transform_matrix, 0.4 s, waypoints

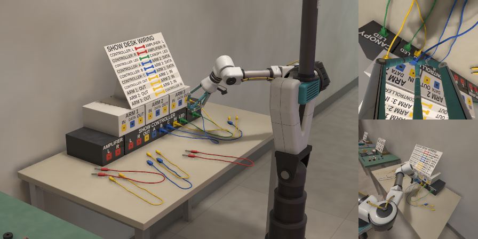R 666 -311 136, 59 5 -80, -7 100 1, 7, tips 0 -22 198, 0 1 198, -7 1 200. Base. Camera -625 1613 940, 54 -76 -35, -81 -58 1
matrix: -0.802 -0.072 0.593 0.666 -0.053 0.997 0.049 -0.311 -0.595 0.008 -0.803 0.136; gripper: 0.007; thumb: 0.000 -0.022 0.198; index: 0.000 0.001 0.198; middle: -0.007 0.001 0.200
base: 0.000 0.000 0.000

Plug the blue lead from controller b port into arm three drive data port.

matrix: -0.802 -0.071 0.593 0.687 -0.053 0.997 0.048 -0.334 -0.594 0.007 -0.804 0.138; gripper: 0.027; thumb: 0.000 -0.004 0.192; index: -0.024 -0.014 0.184; middle: 0.023 -0.014 0.184
